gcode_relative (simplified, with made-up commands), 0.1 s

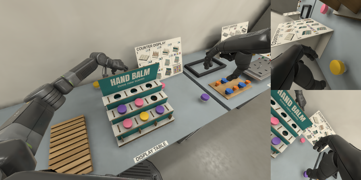R 360 -251 1258, 13 -18 -98, 83 55 1, 57, tips 15 11 124, 24 82 125, 7 83 125, -10 40 66, -21 39 60. L 668 161 976, 44 12 -89, -30 95 -2, 66, tips 15 -6 124, 24 -87 125, 7 -88 125, -10 -40 66, -22 -39 59. Base. Head 4 49. Camera 71 4 1473, 66 4 -75, 7 -100 0

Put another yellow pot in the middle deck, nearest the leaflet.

T2 G91 G1 X-0.7 Y-0.8 Z-10.3 A0.0 B0.0 C0.0 S66.7
